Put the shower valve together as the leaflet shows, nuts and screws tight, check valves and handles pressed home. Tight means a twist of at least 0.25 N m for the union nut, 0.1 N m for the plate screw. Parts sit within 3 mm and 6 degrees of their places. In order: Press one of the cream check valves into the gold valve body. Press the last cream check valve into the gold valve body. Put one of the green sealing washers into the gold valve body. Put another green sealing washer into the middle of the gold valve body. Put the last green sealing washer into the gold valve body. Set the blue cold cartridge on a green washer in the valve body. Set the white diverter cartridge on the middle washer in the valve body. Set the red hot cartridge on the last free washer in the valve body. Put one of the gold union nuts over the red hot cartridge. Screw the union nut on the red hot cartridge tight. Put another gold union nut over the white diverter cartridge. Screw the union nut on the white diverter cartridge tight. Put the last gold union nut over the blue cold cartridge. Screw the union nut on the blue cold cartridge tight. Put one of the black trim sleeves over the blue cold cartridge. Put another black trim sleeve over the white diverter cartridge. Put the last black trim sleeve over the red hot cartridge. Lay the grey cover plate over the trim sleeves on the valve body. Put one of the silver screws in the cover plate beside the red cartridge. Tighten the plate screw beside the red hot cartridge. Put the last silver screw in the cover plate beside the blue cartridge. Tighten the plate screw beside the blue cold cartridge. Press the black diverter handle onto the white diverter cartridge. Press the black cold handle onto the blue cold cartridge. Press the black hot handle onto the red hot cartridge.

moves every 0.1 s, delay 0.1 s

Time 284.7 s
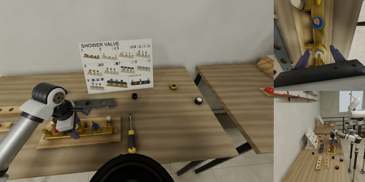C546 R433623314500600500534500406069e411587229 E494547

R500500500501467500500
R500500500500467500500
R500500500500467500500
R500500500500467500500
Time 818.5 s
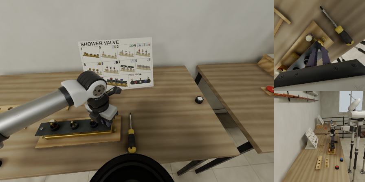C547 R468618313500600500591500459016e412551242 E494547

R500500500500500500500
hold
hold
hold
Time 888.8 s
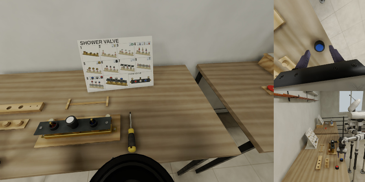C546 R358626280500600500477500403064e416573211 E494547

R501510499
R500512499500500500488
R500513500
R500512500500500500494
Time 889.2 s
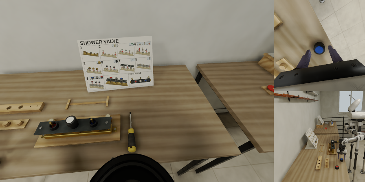C546 R358630279500600500477500403055e416575211 E494547

R500511500
R500509500
R500507500
R501504500
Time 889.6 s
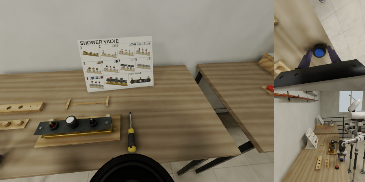C546 R358634280500600500477500403053e416577211 E494547

hold
R500500500
hold
R500500500500500500460
R500500500500500500460
R500500500500500500460
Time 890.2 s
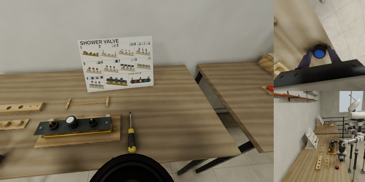C546 R358635280500600500477500403053e416577210 E494547

hold
R500500500500500500460
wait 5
R500495500
R500488500
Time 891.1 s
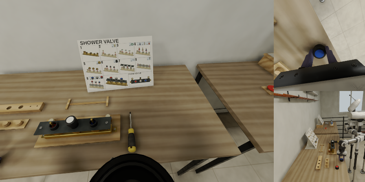C546 R358635279500600500477500403039e416577210 E494547

R500480500
R502474501
R508469504
R516466507
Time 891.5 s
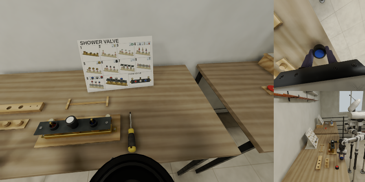C546 R358628280500600500477500403039e416574210 E494547

R525464510
R530462513
R533461514
R534462514
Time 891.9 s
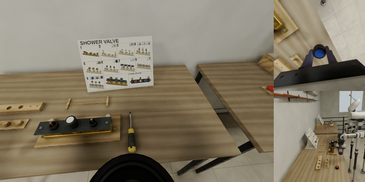C546 R367614283500600500477500403039e418566209 E494547

R536466516e504477500
R539471519e505472502
R542481523e504475504
R545490525
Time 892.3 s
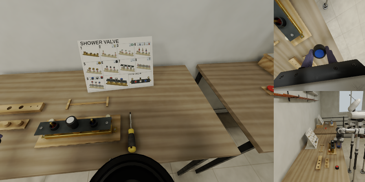C546 R382601290500600500477500403039e419557209 E494547

R546495526
R546495526
R546494526
R547494526
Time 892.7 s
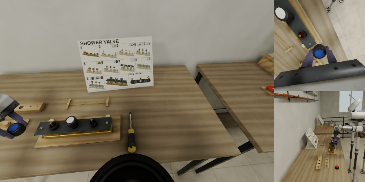C546 R400597299500600500477500403039e419552212 E494547

R548495523
R550496519e494496516
R551498513
R552499509
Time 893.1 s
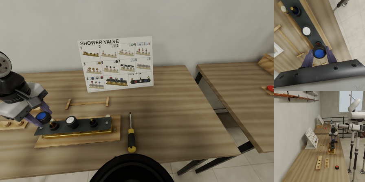C546 R419595308500600500477500403039e418548219 E494547

R552500507
R550500507
R545500507
R540500505
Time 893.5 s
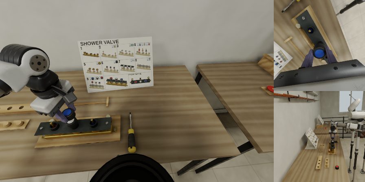C546 R440596312500600500477500403039e417546225 E494547

R531505504e497499515
R522511502e495505512
R511515501
R504515501
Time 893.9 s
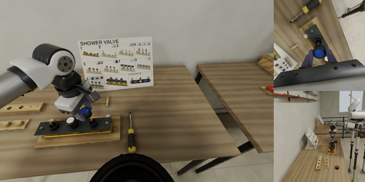C546 R453597313500600500477500403039e416544231 E494547

R500512500
R500507500
hold
hold
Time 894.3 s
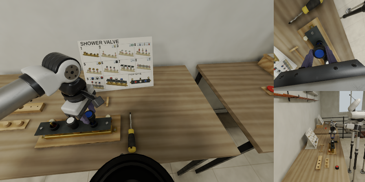C546 R454602313500600500477500403039e415546232 E494547

hold
R500501500
R499503500
R500504500
R500504500
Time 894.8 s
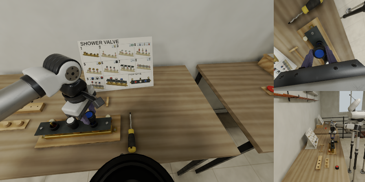C546 R454603313500600500477500403039e414547232 E494547

R500504500
R500505500
R500505500
R500504500
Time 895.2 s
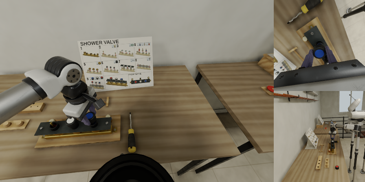C546 R454605313500600500477500403039e414547232 E494547

R500504500
R500504500
R500504500
R499504500
